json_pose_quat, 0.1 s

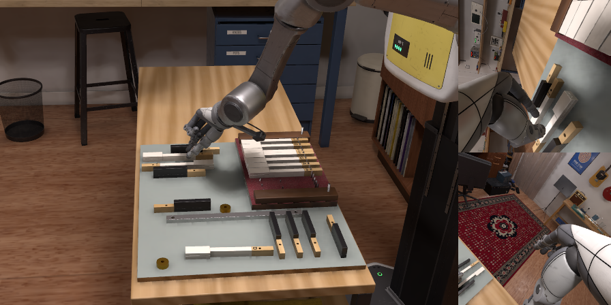R 595 -318 502, 0 0 -100, 100 0 0, 104, tips 9 -10 133, 25 112 135, 7 113 135, -11 113 131. L 637 -144 66, 57 -15 -81, 25 97 0, 5, tips 16 -35 134, 17 -66 135, 7 -47 80, -11 -43 72. Camera 1038 1061 810, -33 -79 -51, -93 37 3
{"right": {"position": [0.595, -0.318, 0.502], "rotation": [0.001, -0.707, -0.707, 0.000], "gripper": 0.104, "thumb": [0.009, -0.010, 0.133], "index": [0.025, 0.112, 0.135], "middle": [0.007, 0.113, 0.135], "ring": [-0.011, 0.113, 0.131]}, "left": {"position": [0.637, -0.144, 0.066], "rotation": [0.306, 0.121, 0.943, -0.039], "gripper": 0.005, "thumb": [0.016, -0.035, 0.134], "index": [0.017, -0.066, 0.135], "middle": [0.007, -0.047, 0.080], "ring": [-0.011, -0.043, 0.072]}}

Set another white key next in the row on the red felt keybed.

{"left": {"position": [0.638, -0.144, 0.063], "index": [0.016, -0.067, 0.136], "middle": [0.007, -0.047, 0.081]}}
